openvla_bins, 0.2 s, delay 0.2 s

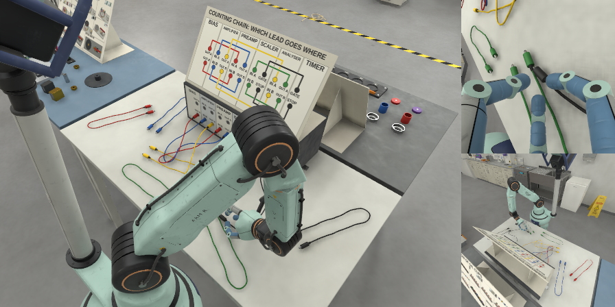R 1 212 1019, -53 -2 84, 40 88 27, 22, tips 0 -19 145, 17 10 145, -16 10 145. Base. Camera 925, 0 -69 -72

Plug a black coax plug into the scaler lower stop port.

127 130 133 128 129 126 4 128 128 128 127 128 129 128 128 129 128 128 128
